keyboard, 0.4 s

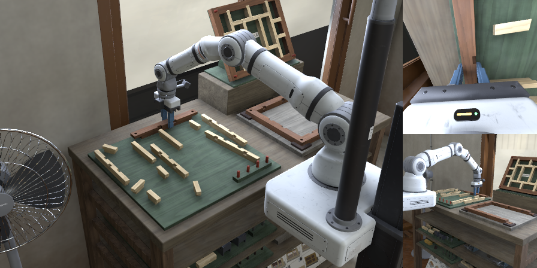R -119 966 1573, 0 100 0, 63 0 -78, 30. Camera 996, 1 54 84, 100 -1 0

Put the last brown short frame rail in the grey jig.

> d17 r47 w1 e2 x30
